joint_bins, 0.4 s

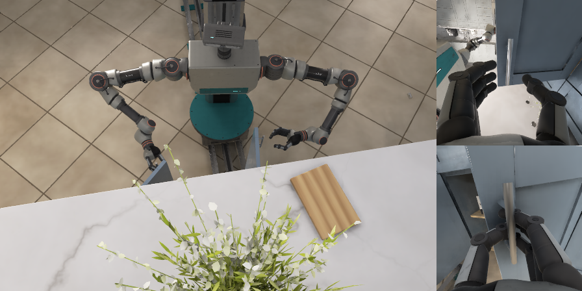R joints 68 86 -102 135 118 35 41, 546 -338 178, 90 44 -1, 44 -90 0, 0, tips 0 3 139, 23 -8 140, 0 11 148, -23 -8 141. L joints 89 83 -128 110 -160 -61 131, 378 271 157, 20 -97 13, 98 21 0, 46, tips 0 33 145, 23 -30 147, 0 -31 147, -23 -31 147. Torso joints 285. Base. Camera 1136 -69 1790, -41 2 -91, 3 100 1

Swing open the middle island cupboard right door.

115 150 122 117 36 120 210 0 128 128 128 128 128 128 128 128 128 128 128 128 128 128 128 128 128 128 128 94 128 128 128 128 128 128 128 128 128 128 128 128 128 128 128 128
